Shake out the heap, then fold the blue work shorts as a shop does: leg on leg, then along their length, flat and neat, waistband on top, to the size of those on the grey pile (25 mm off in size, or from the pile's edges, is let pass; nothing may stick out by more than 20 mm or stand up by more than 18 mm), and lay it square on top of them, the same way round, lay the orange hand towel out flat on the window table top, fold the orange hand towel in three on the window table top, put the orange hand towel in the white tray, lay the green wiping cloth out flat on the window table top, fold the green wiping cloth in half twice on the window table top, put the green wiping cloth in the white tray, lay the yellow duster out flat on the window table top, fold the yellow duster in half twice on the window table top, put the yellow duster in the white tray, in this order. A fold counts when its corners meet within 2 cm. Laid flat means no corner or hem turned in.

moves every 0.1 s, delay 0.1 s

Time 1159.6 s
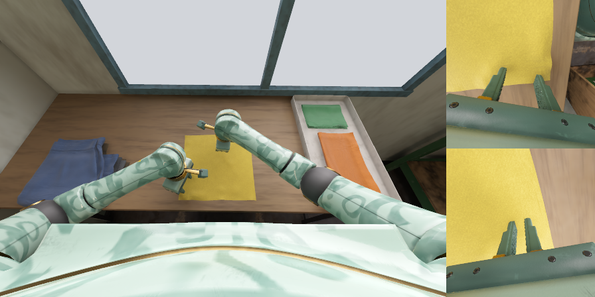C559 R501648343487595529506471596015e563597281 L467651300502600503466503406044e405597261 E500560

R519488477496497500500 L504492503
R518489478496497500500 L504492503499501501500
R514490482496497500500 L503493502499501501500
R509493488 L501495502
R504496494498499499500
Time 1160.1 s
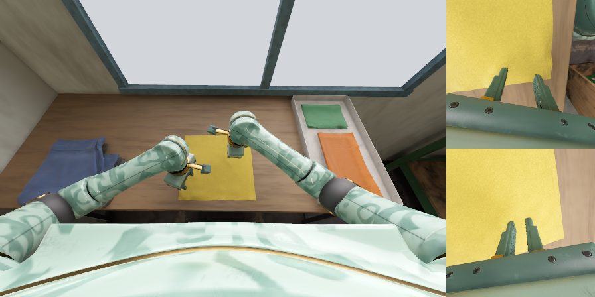C559 R510642332485596522500478597018e574600276 L469647302501600501463501407044e407596265 E500560

R501499497499499499505
hold
hold
R500500500500500500497
hold
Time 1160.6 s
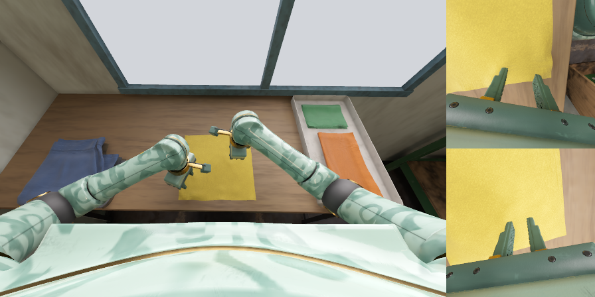C559 R512641330485597521499479598023e575600276 L469647302501600501463501407044e407596266 E500560

hold
R497499495499497500500 L499499504500503500500
R493499488499494499506 L498499509500507500503
R490499481499489498500 L496498516500510500500
R488500475498486498504 L495496520500513500496
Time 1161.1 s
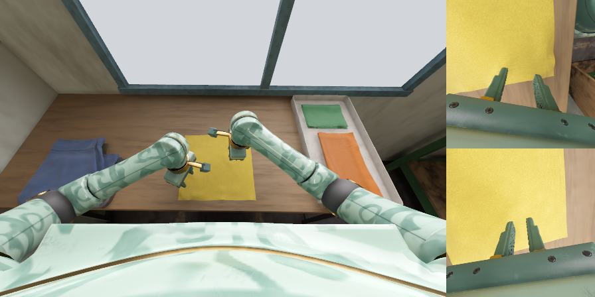C559 R510641328485597519495480598026e575600275 L469647304501600501459501409047e407596267 E500560

R487500473497484498500 L495496522500514500500
R487500473497484498504 L495496523500515500500
R488501474498484497500 L495496524500515500500
R489501475498484497503 L496497524501515500500
R488501475497484497500 L495497523501515500500e505498509
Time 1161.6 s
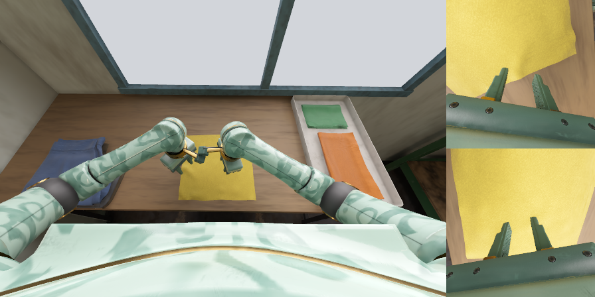C559 R504641315485598511466484593034e573601274 L466645316501600500436501423043e408592273 E500560

R487501474497484497504 L494497523500514500500
R487500473498484498500 L494498522500514500500
R488499475498485498500 L494497521501513500500
R493499484498490498500e497496506 L496498512501508500500
Re504491514
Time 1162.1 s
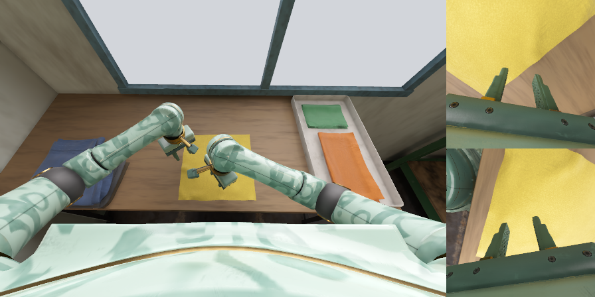C559 R497641301487599503440490580041e569602274 L463643328501600500418501442043e410590279 E500560

R499500499500499500500e506489516 L500500501500501500500
R494501497500494500504 L500500506500504500500
R486502494499488499500 L499500512500508500500
R481503492500485498500 L499501515500510500500
R480503493500484498497 L500502517500511500500
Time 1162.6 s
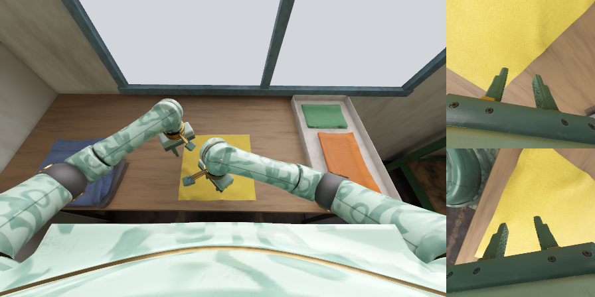C559 R494642299489599501431492572045e568598279 L462644332501600500414501450043e412589280 E500560

R480503494500483498500 L501503516501510500500
R480503494501484498500 L500503515501510500500
R480503495501484498500 L500502514500510500500
R481504496501484498500 L500503514500510500500
R481505496501484498500 L501504514501510499500
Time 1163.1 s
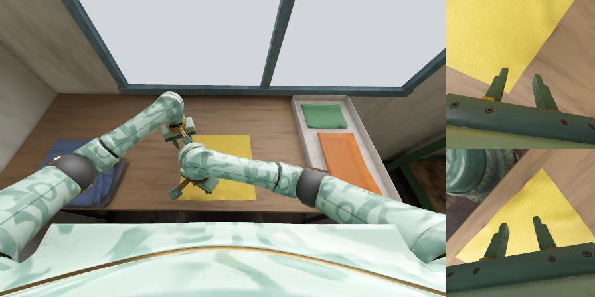C559 R483644296493600499412495547042e556596282 L462645340501600500405501467043e416588285 E500560

R481505496500484498500 L500505514501510500500
R481504495500484498500 L499504514500509500500
R482504495501484499500 L499503514500510500500
R482504495501484499500 L500502515501510500500
R481504495501484498500 L501503515501509500500
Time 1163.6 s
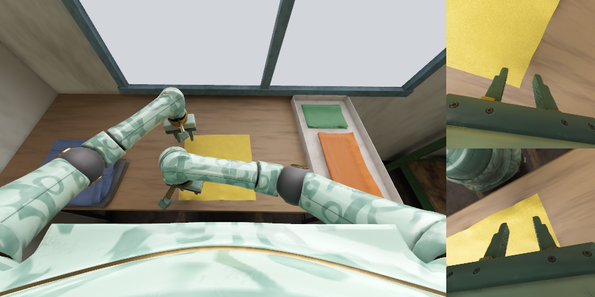C559 R472647293498600498402498519042e545594282 L462648348501600499401501485043e421586289 E500560

R483502496501487498500 L500502512501508500500
R488501498500491499500 L500502507500506500500
R494501499500495500500 L501501504
hold
hold
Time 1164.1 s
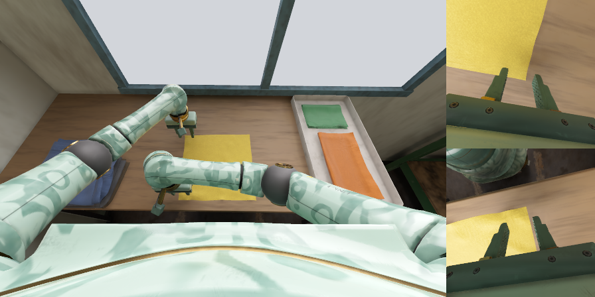C559 R465648292501600499400501498042e536591281 L462649354501600499400501498043e426584292 E500560

L500499499
hold
R500501500 L500501499
R500503500 L500503500
R500506500 L500506499
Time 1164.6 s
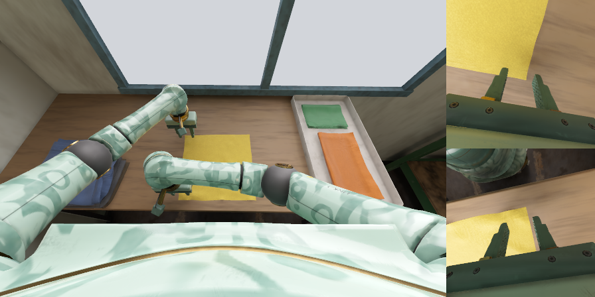C559 R465649292501600499400501498042e536591281 L462649354501600500400501498043e425584292 E500560

R501509500 L500508499
R501510500 L500509499
R501509500500500499500 L500509500501500499500
R501507500 L500508499
R501506499e500499502 L500505499
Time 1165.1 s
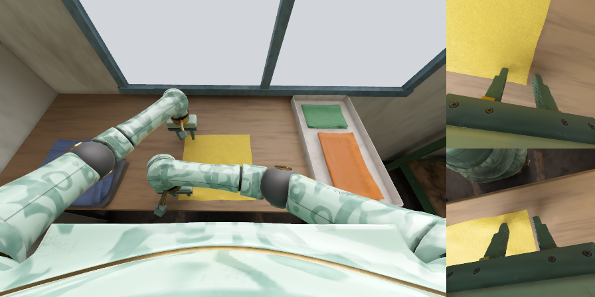C559 R465653292501600499400501498042e535591280 L462654353502600500400502498043e427585292 E500560

L500502500
L500501500
hold
hold
hold
R500501500 L500501500
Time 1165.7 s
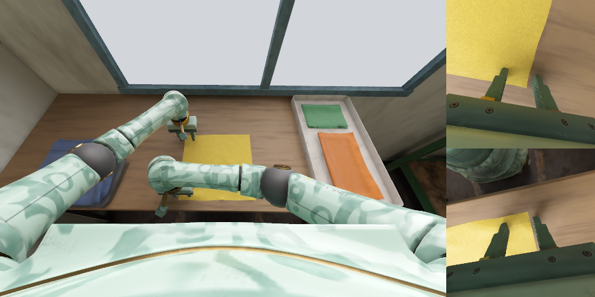C559 R465655292502600499400502498042e536591281 L462655353502600500400502498043e427585291 E500560

R500502500 L500502500
R500502500 L500502499
R500502500 L500502499
R500503500 L500503499
hold
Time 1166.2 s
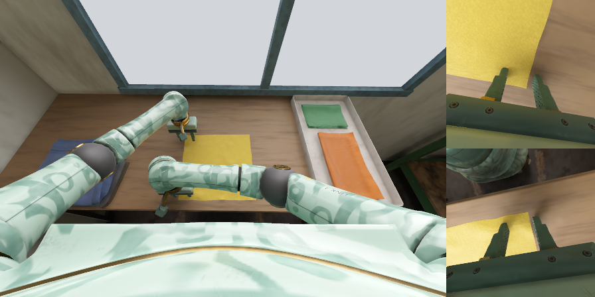C559 R465655292502600499400502498042e535591281 L462656354502600500400502498043e427585291 E500560

hold
hold
R500502500
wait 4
R501502500500500501494 L501502499499500500494
R502502500 L502502500499501500500
R503502500500500501492 L503503500499501501493
R504502500 L503502499
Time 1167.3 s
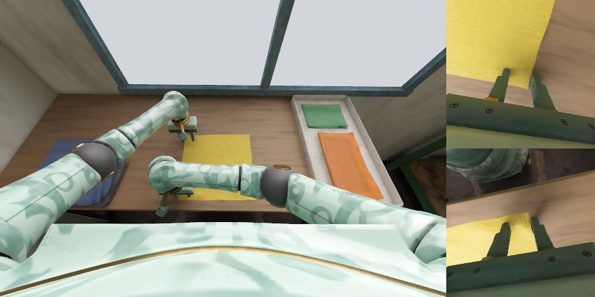C559 R466655292502600499400502498036e535591281 L463656354503600500400503498036e427585292 E500560

R504502500500500500493 L503503499499500500493
R504502500 L504502499
R504502500500500500495 L503502499500500500495
R504502500 L504503500
R504503500500500500494 L504502500500500500494
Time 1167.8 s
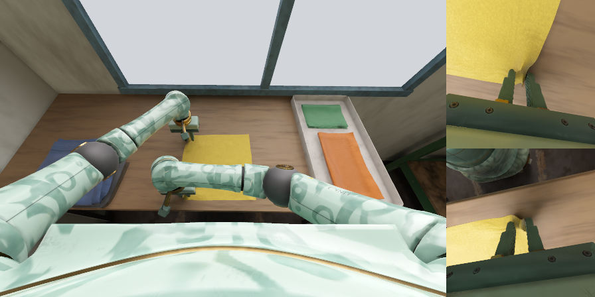C559 R467655292501600499400501498018e538592281 L464656354503600499400503499018e429585292 E500560

R505503500 L504502499
R505502500500500500496 L503502499499500500496
R505502500 L504503499
R504503500500500500495 L503503499500500500495
R504503500499500499495 L503502499
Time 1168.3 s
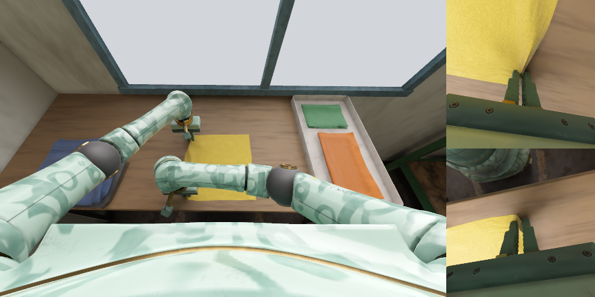C559 R469655292501600499400501498009e540592281 L466656354503600499400503499007e430585293 E500560

hold
R503503500500500500500 L502502500
L502503500
hold
R502502500 L501502499
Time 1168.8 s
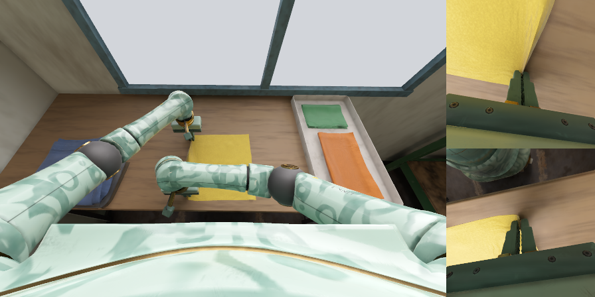C559 R470655292501600499400501498005e540593282 L467656354503600499400503499002e431585293 E500560

hold
hold
hold
R502500500 L502499500
R503496501 L504496501500500501500
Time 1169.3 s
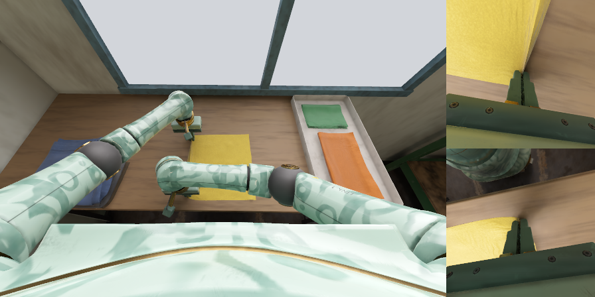C559 R470655292501600499400501498002e541593282 L467656354503600500400503499002e431585292 E500560

R504491501499500500500 L507490501
R505487500499500501500 L508485501500500502500
R508486500 L509485499500500502500
R510486501500500501500 L510487498500500502500
R511486501500500502500 L511488498500500502500
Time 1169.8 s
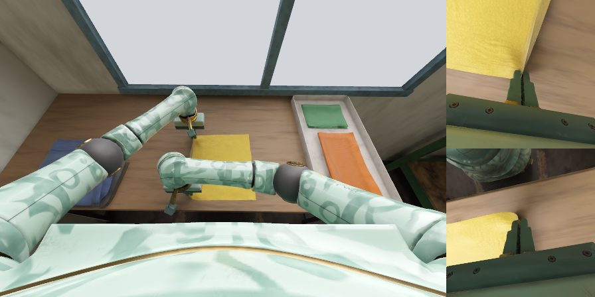C559 R473650293500600499400500498002e544592283 L470651354501600500400501499002e432584294 E500560

R511487500 L511488498
R509490499499500501500 L509489499500500501500
R505493498 L506492499
R503497499500500500500 L504496499500500501500
hold
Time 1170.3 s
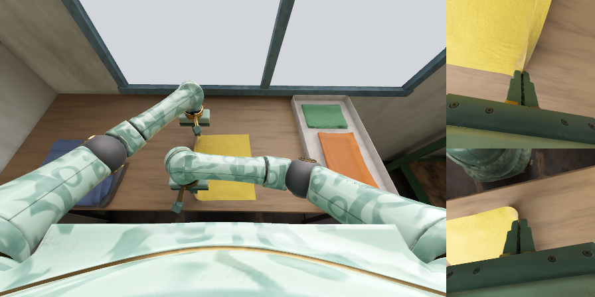C559 R478644293498600498400498498002e551592286 L475645353498600500400498499002e434583295 E500560

hold
hold
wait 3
R502498499 L502498499
R506496498500500501500 L505496499
R510493497 L510492499500500501500
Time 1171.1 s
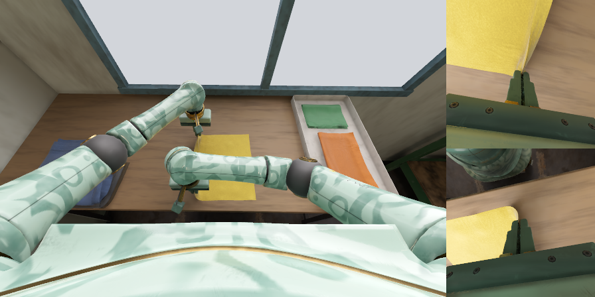C559 R478644293498600498400498498002e551592286 L476645353498600500400498498002e435583295 E500560

R514490496500500502500 L513490498500500502500
R514489496 L515489498500500502500
R514490496500500501500 L514489498500500502500
R510492497 L510491498
R507494498499500501500 L507494498
